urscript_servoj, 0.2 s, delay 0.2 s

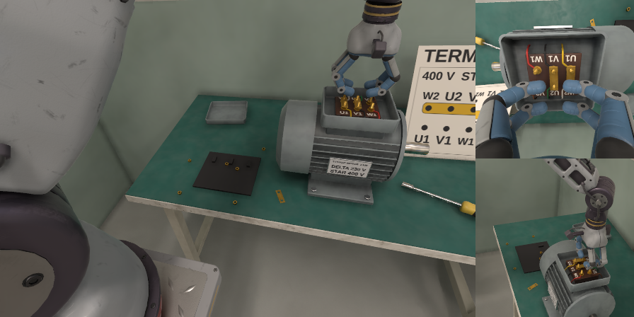R joints 32 40 89 0 51 -122, 790 -327 240, 0 0 -100, 0 100 0, 23, tips 18 -20 130, 18 19 130, -18 19 130, -18 -19 130. Torso joints 455. Base. Camera 225 -214 535, 70 23 -68, 25 -96 -7
servoj([0.5540, 0.6967, 1.5483, 0.0033, 0.8942, -2.1289])
rq_move(209)
set_thumb([0.018, -0.020, 0.130])
set_index([0.018, 0.019, 0.130])
set_middle([-0.018, 0.019, 0.130])
set_ring([-0.018, -0.019, 0.130])
set_torso([0.455])
set_base([0.000, 0.000, 0.0000])

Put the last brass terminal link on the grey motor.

servoj([0.5558, 0.6751, 1.5371, 0.0033, 0.9273, -2.1306])
rq_move(206)
set_index([0.018, 0.020, 0.130])
set_middle([-0.018, 0.020, 0.130])
set_ring([-0.018, -0.020, 0.130])
